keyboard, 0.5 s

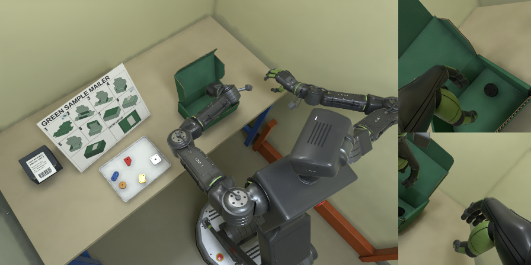R 426 1092 810, -34 85 39, -56 -52 64, 45, tips 15 17 125, 21 77 125, 4 77 125, -13 77 121, -27 80 110. L 180 1164 765, -2 100 2, 38 3 -92, 56, tips 15 -11 125, 24 -83 126, 6 -82 126, -10 -40 66, -22 -39 59. Base. Camera 1280, 8 89 44, 100 -8 0

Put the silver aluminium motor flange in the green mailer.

L> a66 r10 s99 x1
